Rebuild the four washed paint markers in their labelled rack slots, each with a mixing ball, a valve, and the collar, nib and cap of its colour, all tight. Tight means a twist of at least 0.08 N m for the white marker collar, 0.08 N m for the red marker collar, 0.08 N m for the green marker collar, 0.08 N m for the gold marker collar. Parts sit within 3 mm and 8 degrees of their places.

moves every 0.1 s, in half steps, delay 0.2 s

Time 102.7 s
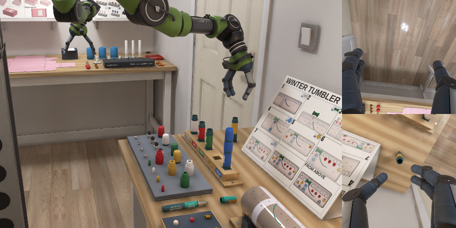C519 R562586557500600500432500574043t500469645i512530647m488529646e482512519 L384579720500600500406500465126t500575645i512426647m488426647e393522639

R499560497e505544504 L499558497e501550503
R499554497e505544504 L499556497e501550503
R497548497e503546503 L499548497e501548503
R497544497e503546503 L499544497e501548503
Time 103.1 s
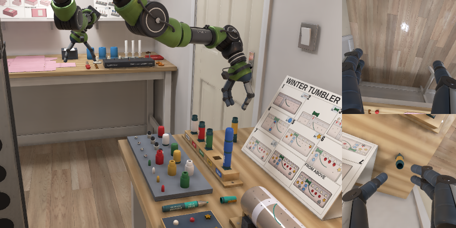C519 R562596557500600500432500573043t500469645i512530647m488529646e482521519 L384589720500600500406500465126t500575645i512426647m488426647e393530639

R497534497e500550500 L499534497e501548503
hold
R499506497
hold
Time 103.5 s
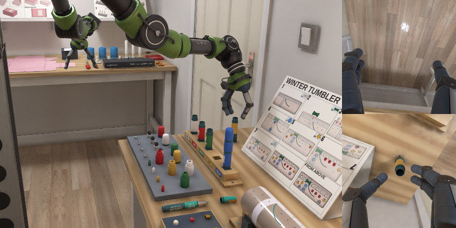C519 R562605557500600500432500574043t500469645i512530647m488529646e482530519 L384598720500600500406500465126t500575645i512426647m488426647e393539639

hold
hold
R499508497
R499516497
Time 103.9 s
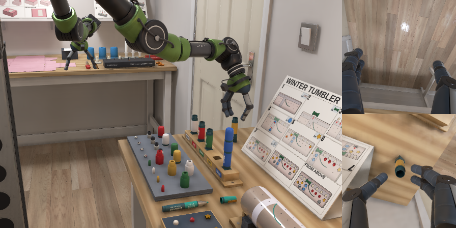C519 R562605557500600500432500574043t500469645i512530647m488529646e482532519 L384598720500600500406500465126t500575645i512426647m488426647e393541639

R497524497
R497528497
R495528496
R497526497
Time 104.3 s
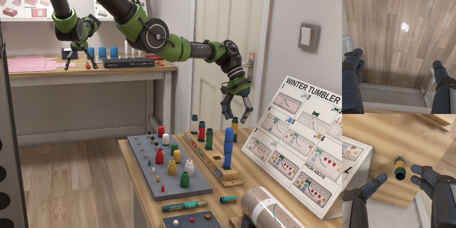C519 R562609557500600500432500574043t500469645i512530647m488529646e483531520 L384598720500600500406500465126t500575645i512426647m488426647e393541639

R497516497
hold
hold
hold
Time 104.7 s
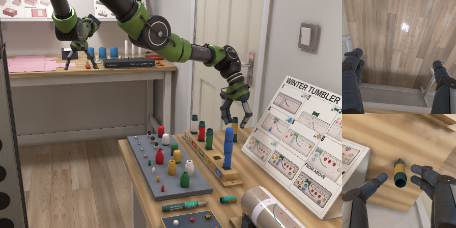C519 R562613557500600500432500573043t500469645i512530647m488529646e484529521 L384598720500600500406500465126t500575645i512426647m488426647e393541639

Rt500508500i500491500m500492500
Rt500512500i500487500m500488500
Rt500512500i500487500m500488500
Rt500502500i500498500m500499500
Rt500505499i500495499m500496499
Rt500503500i500496500m500497500
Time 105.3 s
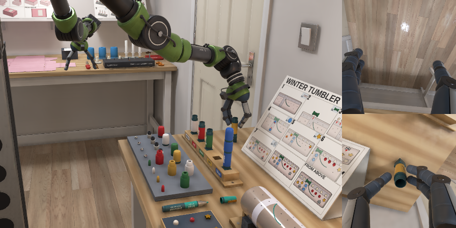C519 R562613557500600500432500574024t500479645i512520647m488520647e484529521 L384598720500600500406500465126t500575645i512426647m488426647e393541639

Rt500505499i500495499m500496499
Rt500509497i500492498m500492498
Rt500513495i500490496m500490497
Rt500509496i500492497m500493498
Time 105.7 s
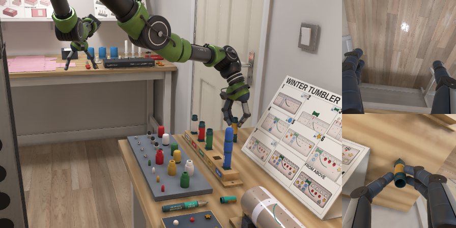C519 R562613557500600500432500573017t500483645i512516647m488517646e484529521 L384598720500600500406500465126t500575645i512426647m488426647e393541639

Rt500509496i500492497m500492497
Rt500509497
Rm500491497
Ri500492497
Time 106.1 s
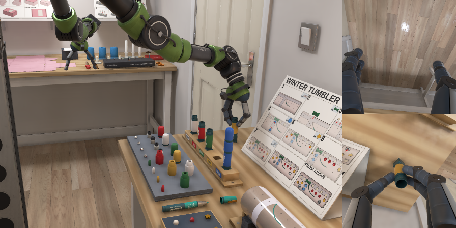C519 R562613557500600500432500574013t500485644i512514646m488516646e484529521 L384598720500600500406500465126t500575645i512426647m488426647e393541639

Rt500510496
Rm500491497
R497494497
R498486495
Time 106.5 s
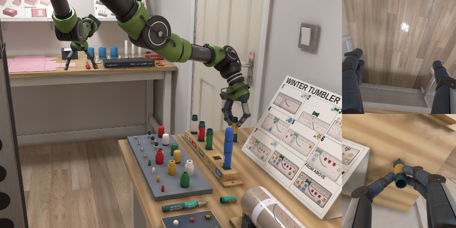C519 R562613557500600500432500574013t500485644i512514646m488516646e484529521 L384598720500600500406500465126t500575645i512426647m488426647e393541639

R498478495
R500470496
R499466497t500510496i500491497m500490497
R498460499t500511496
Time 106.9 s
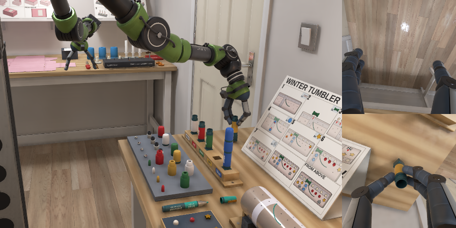C519 R562611557500600500432500574013t500485644i512514646m488516646e483530520 L384598720500600500406500465126t500575645i512426647m488426647e393541639

R496452498i500490497m500489496
R494448498
R488448488503496499500
R479452478503492499500
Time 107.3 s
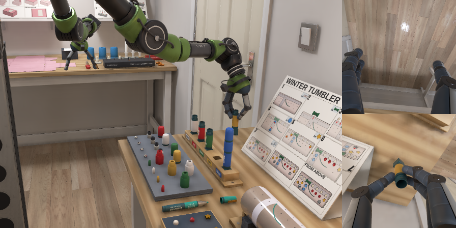C519 R562605557500600500432500574012t500485644i512514646m488516646e481532519 L384598720500600500406500465126t500575645i512426647m488426647e393541639

R470462463505488498500t500510496i500492496m500490496
R461474455505488498500
R455484448505488498500t500509497i500493497m500491497
R452490445503486497500
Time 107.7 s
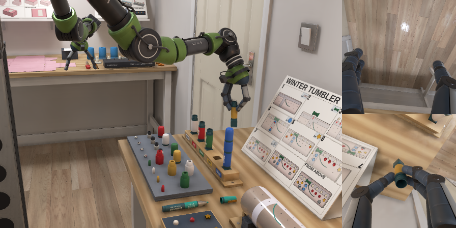C519 R559597554501600502429500571012t500485644i512514646m488516646e476539514 L384598720500600500406500465126t500575645i512426647m488426647e393541639

R453492443503486497500t500511496i500491497m500490496
R453494441505486498500
R460496435505486498500i500492497
R472498429505486498500
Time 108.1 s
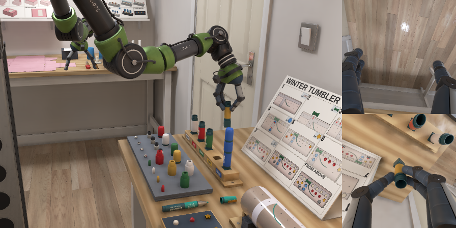C519 R551594545503600505424499565013t500485644i512514646m488516646e466548505 L384598720500600500406500465126t500575645i512426647m488426647e393541639

R482498425505486498500
R494496423505486498500
R501496422505486498500
R503498423503486497500
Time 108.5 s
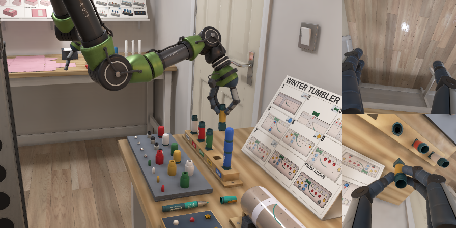C519 R546594534504600508419498558012t500485644i512514646m488516646e457554496 L384598720500600500406500465126t500575645i512426647m488426647e393541639

R500502424503486497500
R494504428503486497500
R488504432505486498500
R479504437505486498500
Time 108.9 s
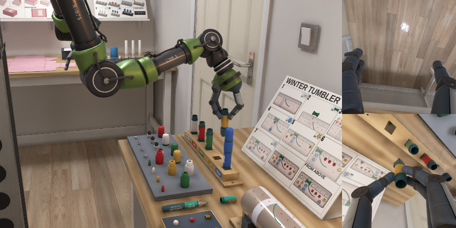C519 R546594521504599511414498551012t500485644i512514646m488516646e452557490 L384598720500600500406500465126t500575645i512426647m488426647e393541639

R473508441503488497500
R468512447503490497500t500510496
R470514454503492497500
R473518460503494499500
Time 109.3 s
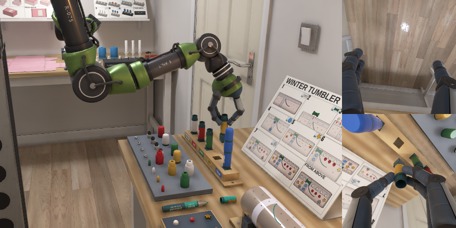C519 R544595510504599514410498544012t500485644i512514646m488516646e445558484 L384598720500600500406500465126t500575645i512426647m488426647e393541640

R479524467
R486530477
R493532486
R495528491
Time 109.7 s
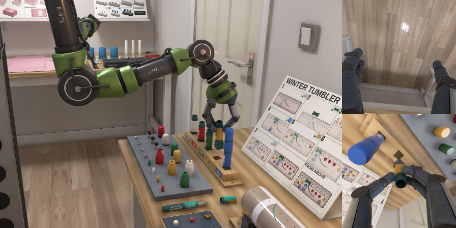C519 R539598503505599516408498540012t500485644i512514646m488516646e438560482 L384598720500600500406500465126t500575645i512426647m488426647e393541640

R496520494
R498512495
hold
hold
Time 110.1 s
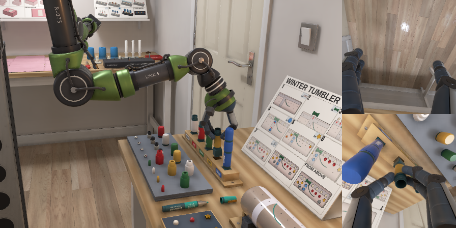C519 R538603502504599516408498540012t500485644i512514646m488516646e436560481 L384598720500600500406500465126t500575645i512426647m488426647e393541640

hold
R499500497501500498500
R498502499501498498500
R498504499
R498504499
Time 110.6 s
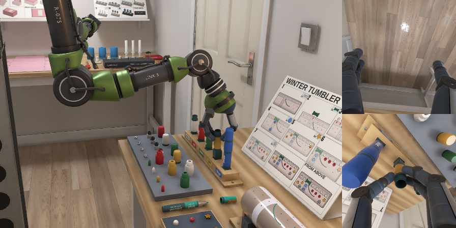C519 R538604501505599516408498540012t500485644i512514646m488516646e436560481 L384598720500600500406500465126t500575645i512426647m488426647e393541640

R500504500
R501504498501500498500
R500502496
hold
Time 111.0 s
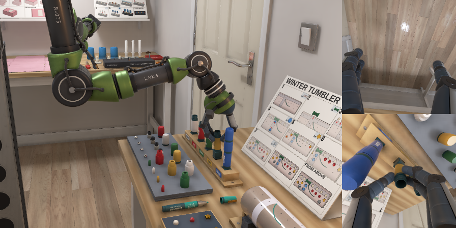C519 R538604502505599516408498539012t500485644i512514646m488516646e435560481 L384598720500600500406500465126t500575645i512426647m488426647e393541640

R496500494
R496500494
hold
hold
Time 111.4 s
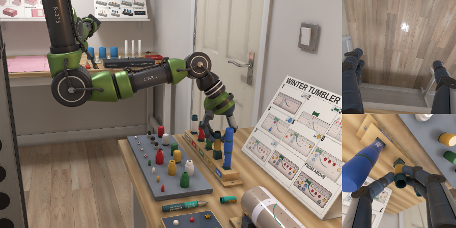C519 R538605501506599516408499539012t500485644i512514646m488516646e435560481 L384598720500600500406500465126t500575645i512426647m488426647e393541640

hold
R495498496
hold
R495500496498500499500
R498500499495500502500
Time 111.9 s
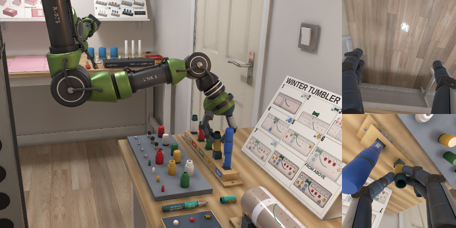C519 R538605501506599516408499539012t500485644i512514646m488515646e435560481 L384598720500600500406500465126t500575645i512426647m488426647e393541640

R500500500492500503500
R503500503491500505500
R505502504491500505500
R506504507491500507500
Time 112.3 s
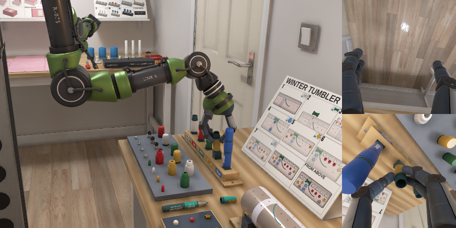C519 R537605501505599514408499539012t500485644i512514646m488515646e435560481 L384598720500600500406500465126t500575645i512426647m488426647e393541640

R504504506491500507500
R504504506491500507500
R504504506491500505500
R504504506491500505500
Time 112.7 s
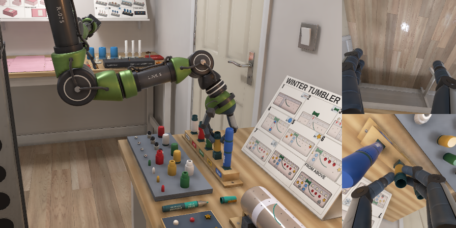C519 R538606502502600508408498539012t500485644i512514646m488515646e438560482 L384598720500600500406500465126t500575645i512426647m488426647e393541640

hold
hold
hold
hold
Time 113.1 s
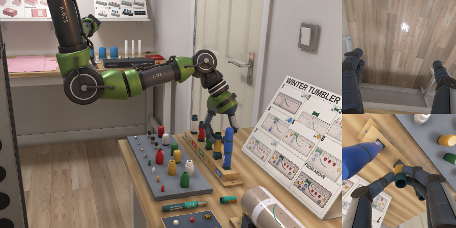C519 R539606503498600503408497539012t500485644i512514646m488515646e442559483 L384598720500600500406500465126t500575645i512426647m488426647e393541640

R498502499
R500506500
R500510500
R500512500
R499512497
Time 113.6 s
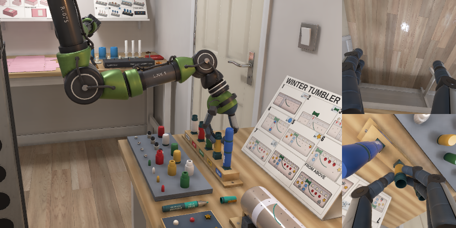C519 R539607504498600503408497539012t500485644i512514646m488515646e442559483 L384598720500600500406500465126t500575645i512426647m488426647e393541640

R499512497
R499510497
R498510499
hold
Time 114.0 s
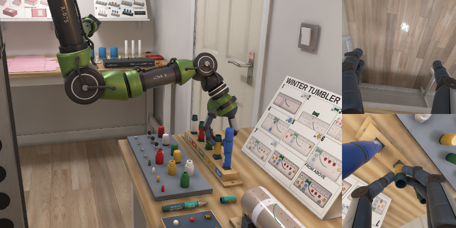C519 R539609504498600503408497539012t500485644i512514646m488515646e442559483 L384598720500600500406500465126t500575645i512426647m488426647e393541640

hold
R499500497t500511496i500493498m500489496
hold
hold
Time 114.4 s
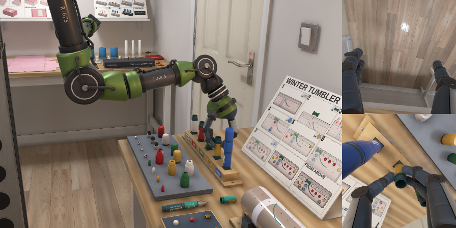C519 R539610504498600503408497539012t500485644i512514646m488515646e442559483 L384598720500600500406500465126t500575645i512426647m488426647e393541640

Rt500505498i500496499m500495498
Rt500499500i500500499m500499500
Rt500498500i500501500m500501500
Rt500497500i500503500m500503500
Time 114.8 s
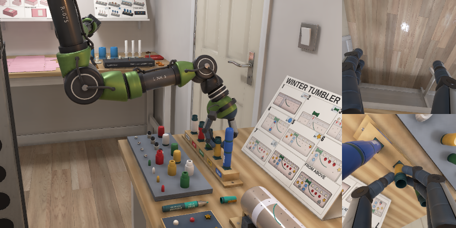C519 R539610504498600503408497539013t500485644i512514646m488516646e442559483 L384598720500600500406500465126t500575645i512426647m488426647e393541640

Rt500497500i500504500m500504500
Rt500492500i500510500m500509500
Rt500490500i500512500m500510500
Rm500508500
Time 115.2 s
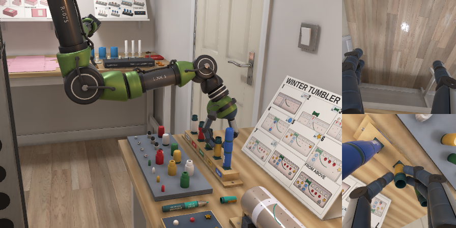C519 R539610504498600503408497539018t500482645i512516646m488518646e442559483 L384598720500600500406500465126t500575645i512426647m488426647e393541640

Rt500495501
hold
hold
hold
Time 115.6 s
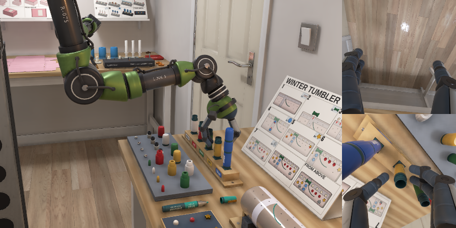C519 R539610504498600503408497539039t500471645i512528646m488528646e442559483 L384598720500600500406500465126t500575645i512426647m488426647e393541640

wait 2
R499496497 L499494497
R499486497e502488501 L499484497e500488500
R499470497e502472501 L499468497e500470500
R499452497e502456501 L499452497e500456500
R499440497e502450501 L497438497e500448500
R499438497e502448501 L497436497e500448500
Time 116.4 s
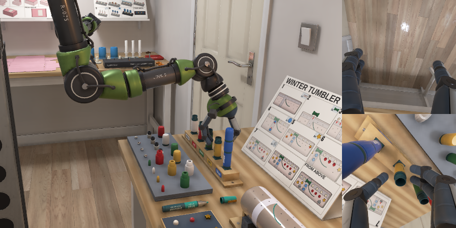C519 R539608504498600503408497539040t500471646i512528646m488528646e442557483 L384596720500600500406500465126t500575645i512426647m488426647e393539639

R499442497e502448501 L497440497e501448503
R499446497e502448501 L499446497e501448503
R499450497e502448501 L499448497e501448503
R499448497e502448501 L499448497e501448503
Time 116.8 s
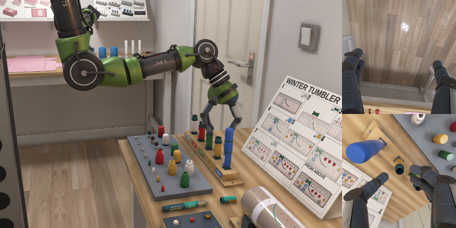C519 R539598504498600503408497539040t500471646i512528646m488528646e442549483 L384586720500600500406500465126t500575645i512426647m488426647e393531639

R499448497e502448501 L499446497e502448501
R499448497e502448501 L499446497e502448501
R499450497e502448501 L499448497e502448501
R499456497e502448501 L499454497e502448501
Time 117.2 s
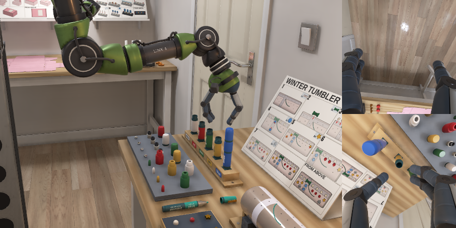C519 R539589504498600503408497539040t500471646i512528646m488528646e442540483 L384577720500600500406500465126t500575645i512426647m488426647e393522639

R499466497e500452500 L499464497e501452503
hold
hold
hold
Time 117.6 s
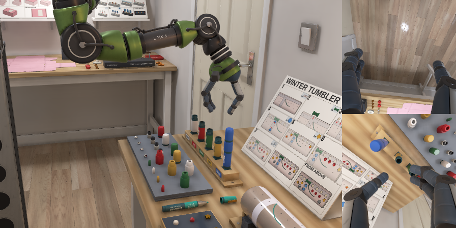C519 R539581504498600503408497539040t500471646i512528646m488528646e442531483 L384569720500600500406500465126t500575645i512426647m488426647e393513639

hold
Rt500499500i500500501m500501501
Rt500492502i500508502m500508502
Rt500480503i500522504m500522504
Rt500465502i500537502m500537502
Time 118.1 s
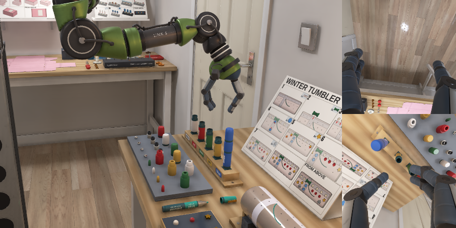C519 R539581504498600503408497539040t500471646i512528646m488528646e442529483 L384569720500600500406500465126t500575645i512426647m488426647e393511640

Rt500464499i500538498m500538498
hold
Rt500484497i500513497
Rt500493498
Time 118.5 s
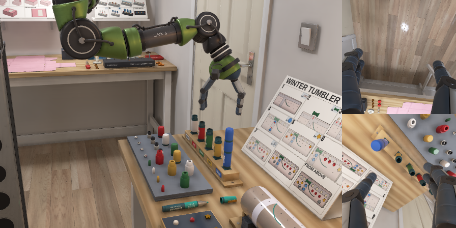C519 R539581504498600503408497539103t500440649i512561650m488561650e442529483 L384568720500600500406500465126t500575645i512426647m488426647e393511640

hold
R496498498t500502500i500499500m500499500
R487502501500504500500t500505501i500496501m500496501
R473506502500510500500t500503500i500496500m500496500
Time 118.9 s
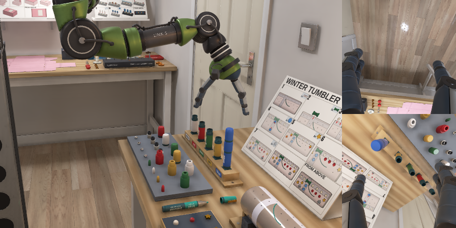C519 R539581504498600503408497539126t500425646i512574647m488573647e442529483 L384568720500600500406500465126t500575645i512426647m488426647e393511640

R461512505500514500500t500503499i500497499m500496499
R451514507500520500500t500507499i500493499m500492499
R440518509500524500500t500510499i500490499m500489499
R433520510498526499500t500511500i500489500m500488500
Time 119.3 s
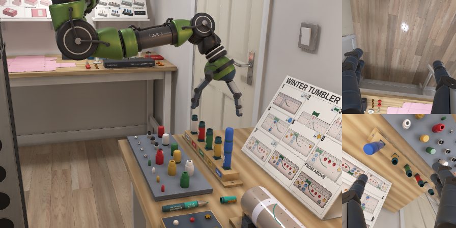C519 R535582505499600503411498545121t500430646i512569647m488568647e439530483 L384568720500600500406500465126t500575645i512426647m488426647e393511640

R426524510498528499500t500511500i500489500m500488500
R422526510498532499500t500512500i500488500m500487500
R417530510500534500500t500511500i500489500m500487500
R415534511500536500500t500511500i500489500m500488500
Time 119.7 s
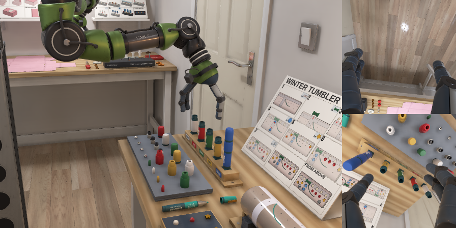C519 R523586507500600502419499558095t500443646i512556647m488554646e431530481 L384568720500600500406500465126t500575645i512426647m488426647e393511640

R411538510499536502500t500512500i500488500m500488500
R411542510497536501500t500512500i500488500m500488500
R411544510499536502500t500512500i500488500m500488500
R414546509499536502500t500512500i500488500m500488500
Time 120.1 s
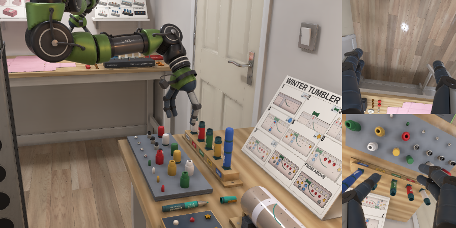C519 R508592509500600501433499575067t500457646i512542647m488539646e424530477 L384568720500600500406500465126t500575645i512426647m488426647e393511639

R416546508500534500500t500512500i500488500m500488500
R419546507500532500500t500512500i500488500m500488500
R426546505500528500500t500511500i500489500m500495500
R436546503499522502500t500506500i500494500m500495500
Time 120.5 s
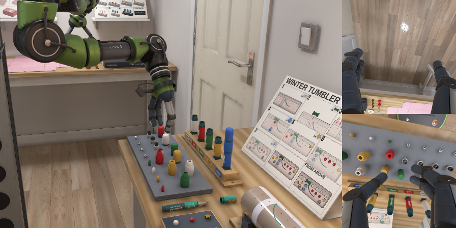C519 R494600511501600500451500587039t500471646i512529647m488526646e419530472 L384568720500600500406500465126t500575645i512426647m488426647e393511639

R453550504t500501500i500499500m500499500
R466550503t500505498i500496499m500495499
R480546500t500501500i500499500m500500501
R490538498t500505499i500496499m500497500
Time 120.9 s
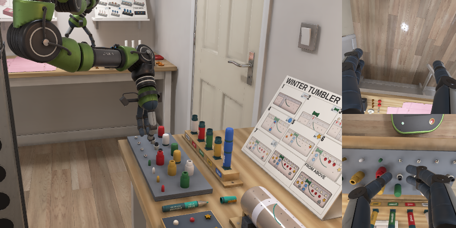C519 R483608512500600500461501592026t500478646i512522647m488520646e417530469 L384568720500600500406500465126t500575645i512426647m488426647e393511640

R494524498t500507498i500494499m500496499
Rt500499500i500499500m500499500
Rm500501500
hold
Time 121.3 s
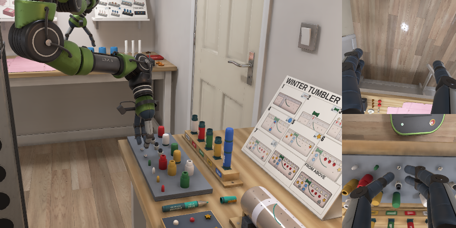C519 R481614512500600500461500592015t500484644i512517646m488517646e418530470 L384568720500600500406500465126t500575645i512426647m488426647e393511640

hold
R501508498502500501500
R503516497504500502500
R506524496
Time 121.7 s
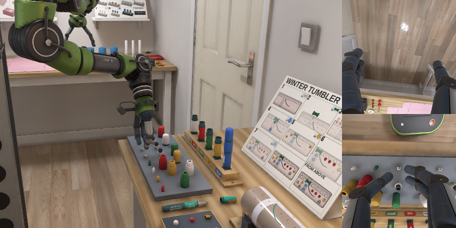C519 R481615512500600500461500592021t500480645i512518646m488519647e418530470 L384568720500600500406500465126t500575645i512426647m488426647e393511640

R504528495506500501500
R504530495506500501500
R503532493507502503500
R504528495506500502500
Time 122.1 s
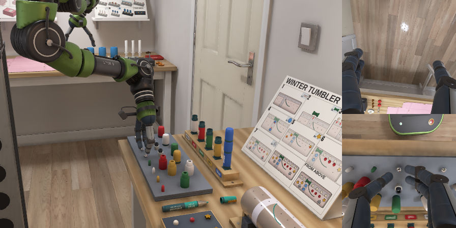C519 R482619512499600503461497592021t500480645i512518646m488519647e419530471 L384568720500600500406500465126t500575645i512426647m488426647e393511640

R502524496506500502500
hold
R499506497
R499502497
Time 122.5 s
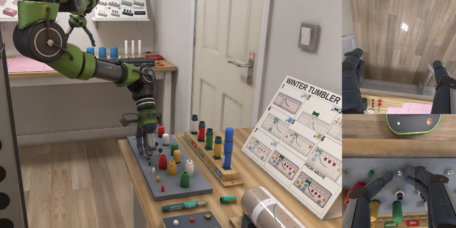C519 R483624512497600506462494592021t500480645i512518646m488519647e420530472 L384568720500600500406500465126t500575645i512426647m488426647e393511640

hold
Rt500499501
R499500497
R499490497500500500500
R498478499498500499500
R496464498496500498500
R494456498494500498500
